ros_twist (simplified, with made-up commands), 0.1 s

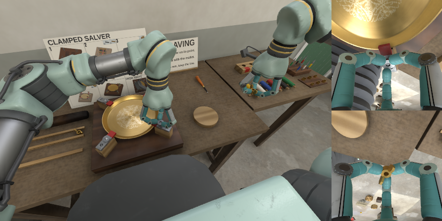R 364 -442 955, 0 0 -100, -19 -98 0, 13, tips 0 -16 132, 13 7 132, -11 6 132. L 376 -86 900, -14 6 -99, 86 -48 -15, 16, tips 0 13 132, 10 -5 131, -20 -11 132. Base. Head -17 49. Camera 99 -26 1289, 63 -19 -75, -30 -95 0

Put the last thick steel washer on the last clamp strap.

right_twist: {linear: {x: 0.000, y: 0.000, z: 0.000}, angular: {x: 0.00, y: 0.00, z: 0.00}}
right_gripper: {position: 0.000}
right_thumb: {thumb_x: 0.000, thumb_y: 0.000, thumb_z: 0.000}
right_index: {index_x: 0.000, index_y: 0.000, index_z: 0.000}
right_middle: {middle_x: 0.000, middle_y: 0.000, middle_z: 0.000}
left_twist: {linear: {x: 0.002, y: 0.003, z: -0.015}, angular: {x: 0.00, y: 0.00, z: 0.00}}
left_gripper: {position: 0.001}
left_thumb: {thumb_x: 0.000, thumb_y: 0.008, thumb_z: 0.009}
left_index: {index_x: 0.014, index_y: -0.005, index_z: 0.013}
left_middle: {middle_x: -0.015, middle_y: -0.007, middle_z: 0.006}
cmd_vel: {linear: {x: 0.000, y: 0.000}, angular: {z: 0.00}}
head: {pan: 0.00, tilt: 0.00}
